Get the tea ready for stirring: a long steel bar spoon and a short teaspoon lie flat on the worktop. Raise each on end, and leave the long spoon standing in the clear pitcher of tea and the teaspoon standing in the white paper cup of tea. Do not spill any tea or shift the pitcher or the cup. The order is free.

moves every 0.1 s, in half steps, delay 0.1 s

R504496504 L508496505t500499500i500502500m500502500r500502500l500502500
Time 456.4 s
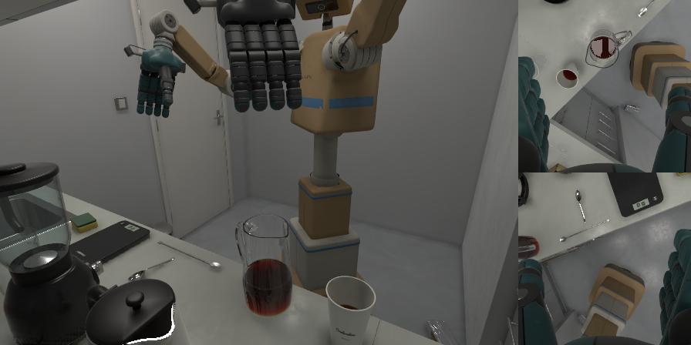C519 R421520492493593464444526579156t500404681i543593684m514593684r486593684l457593684e477507559 L501507392500600500480500598157t500597680i543407683m514407683r486407683l457407683e581428417

Lt500506496i500500499m500500499r500500499l500500499
Lt500491503i500515505m500515505r500515505l500515505
Lt500474509i500515505m500515505r500515505l500515505
Lt500474509i500516505m500516505r500516505l500516505
Lt500473507i500516504m500516504r500516504l500516504
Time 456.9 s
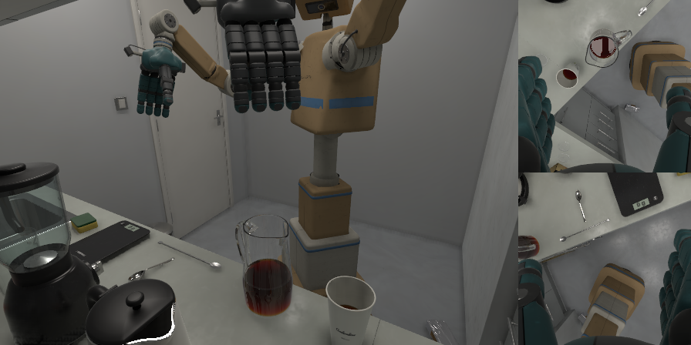C519 R421520492493593464444526579156t500404681i543593684m514593684r486593684l457593684e477507559 L501506392500600501480499598147t500590682i543417687m514417687r486417687l457417687e581428417

Lt500473505i500516503m500516503r500516503l500516503
Lt500473503i500516502m500516502r500516502l500516502
Lt500473501i500512501m500512501r500512501l500512501
Lt500473500i500509500m500509500r500509500l500509500
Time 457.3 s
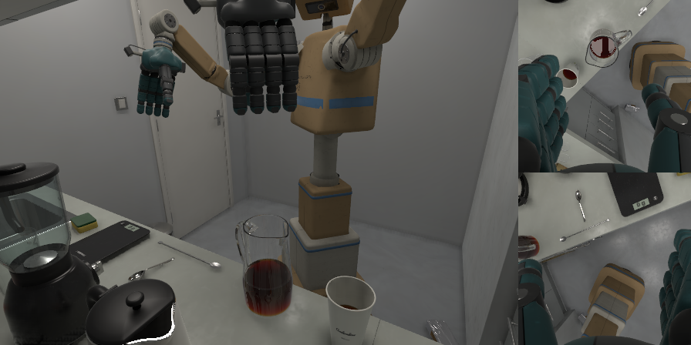C519 R421520492493593464444526579156t500404681i543593684m514593684r486593684l457593684e477507559 L501506392500600501480499598093t500557690i543438691m514438691r486438691l457438691e581428417

Lt500473498i500507500m500507500r500507500l500507500
Lt500473496i500506499m500506499r500506499l500506499
Lt500477495i500506499m500506499r500506499l500506499
Lt500482495i500505499m500505499r500505499l500505499
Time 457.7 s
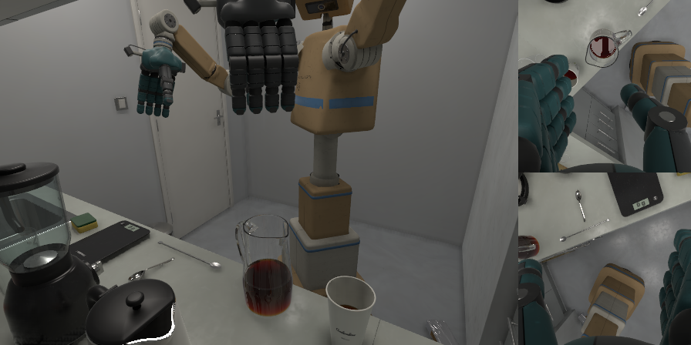C519 R421520492493593464444526579156t500404681i543593684m514593684r486593684l457593684e477507559 L501506392500600501480499598060t500532689i543446691m514446691r486446691l457446691e581428417

Lt500486494i500505499m500505499r500505499l500505499
Lt500488494i500505499m500505499r500505499l500505499
L511494507t500490494i500505499m500505499r500505499l500505499
L513494509t500491494i500505499m500505499r500505499l500505499
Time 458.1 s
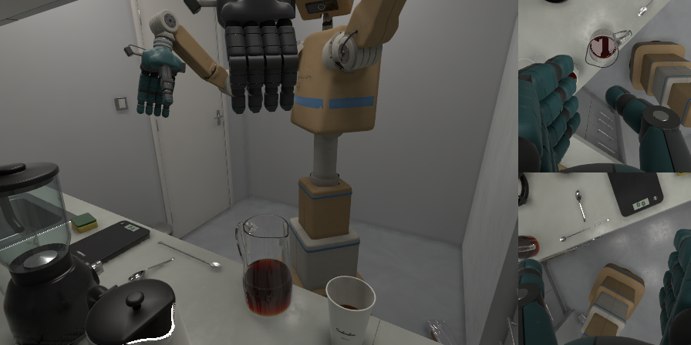C519 R421520492493593464444526579156t500404681i543593684m514593684r486593684l457593684e477507559 L501506392500600501480499598035t500513683i543453690m514453690r486453690l457453690e581428417

Lt500492493i500505498m500505498r500505498l500505498
Lt500492493i500505498m500505498r500505498l500505498
L510496505i500504498m500504498r500504498l500504498
Li500505498m500505498r500505498l500505498
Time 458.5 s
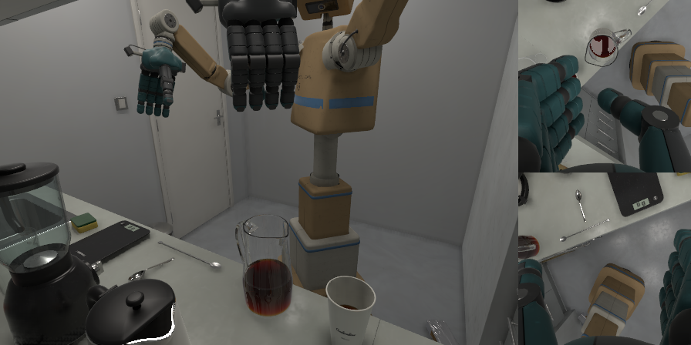C519 R421520492493593464444526579156t500404681i543593684m514593684r486593684l457593684e477507559 L502506392500600501480500598017t500503675i543460687m514460687r486460687l457460687e582429416

Li500505498m500505498r500505498l500505498
Li500505498m500505498r500505498l500505498
L510498501i500505498m500505498r500505498l500505498
L512500497500502502500
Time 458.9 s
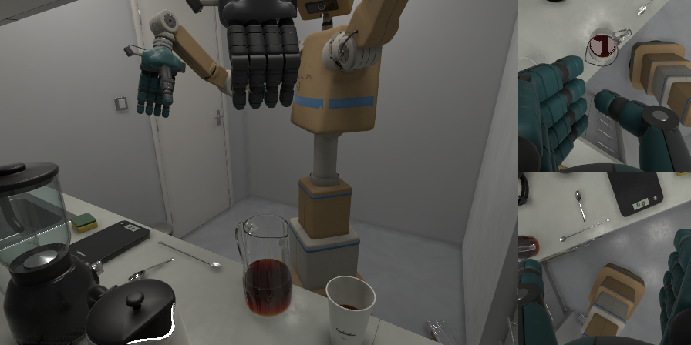C519 R421520492493593464444526579156t500404681i543593684m514593684r486593684l457593684e477507559 L502506392500600501480500598010t500501674i543465685m514465685r486465685l457465685e582429416

L515504491i500502499m500502499r500502499l500502499
L517508488500502502500
R504498502 L520512484500502502500
L520516484500504504500
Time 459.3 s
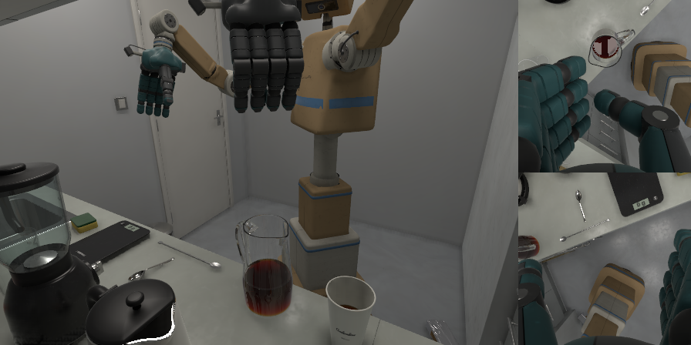C519 R421520492493593464444526579156t500404681i543593684m514593684r486593684l457593684e477507559 L503508389499600501482499598007t500501673i543468684m514468684r486468684l457468684e585433412

L520522482500504504500
L520528480500504504500
L518532480500506504500
L516538481498506504500e506550478
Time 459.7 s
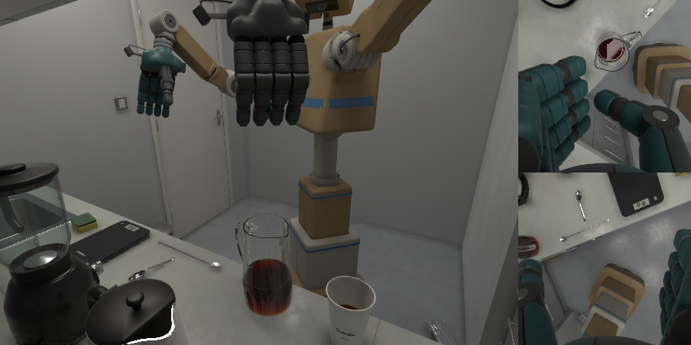C519 R421520491493593464444526579156t500404681i543593684m514593684r486593684l457593684e477507559 L504515383495600501486498599007t500501673i543468684m514468684r486468684l457468684e589449404

L512542485498506504500e504562476
L505546490497506506500e503578474
L499550492497506508500
L490552497497506508500
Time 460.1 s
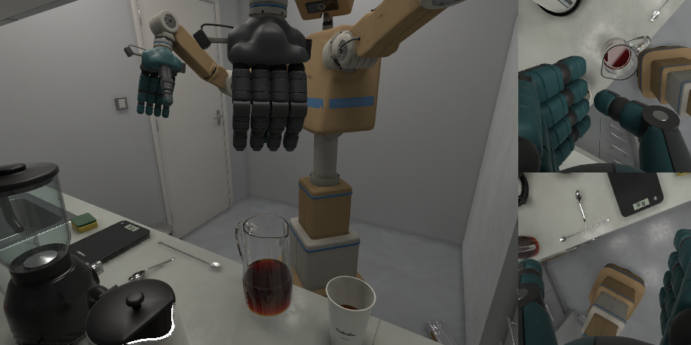C519 R421520492493593464444526579156t500404681i543593684m514593684r486593684l457593684e477507559 L502524379492600501490499599007t500501673i543468684m514468684r486468684l457468684e589457401

L480554504497506508500
L467554509497508508500
L458554516497508508500
L452550521497506508500
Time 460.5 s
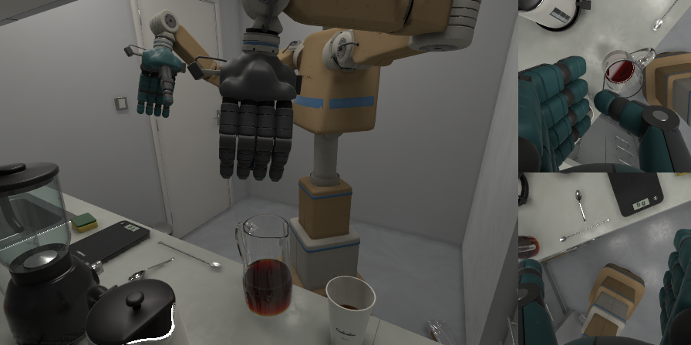C519 R421520491493593464444526579156t500404681i543593684m514593684r486593684l457593684e477507559 L496537379487599500495499600007t500501673i543468684m514468684r486468684l457468684e587478397

L445546529497506508500
L442540535497506506500
L442538541497506506500
L442532543497506506500
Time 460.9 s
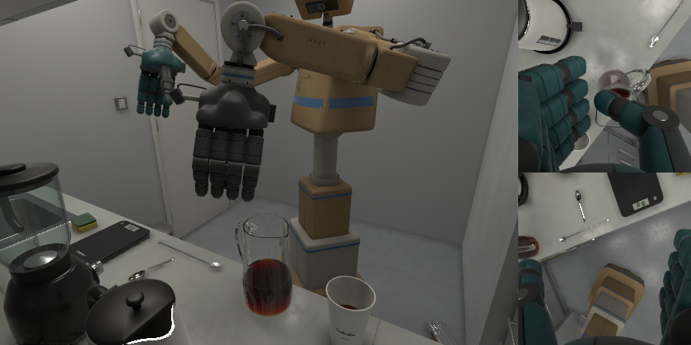C519 R421520492493593464444526579156t500404681i543593684m514593684r486593684l457593684e477507559 L483547385482598500500500600007t500501673i543468684m514468684r486468684l457468684e576500398

L443526545497506506500
L445520547497504506500
L449516547497504506500
L454510544497504506500
